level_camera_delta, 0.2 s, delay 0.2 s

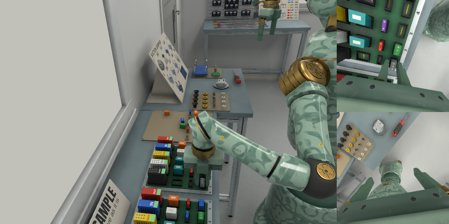R 440 317 1145, 0 100 0, 71 0 71, 110. L 75 597 532, 0 100 -1, 99 0 -14, 21. Base. Camera 621, -3 53 85, 100 6 0

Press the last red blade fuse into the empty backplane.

R500500500 L501496501500500500507 B500500500
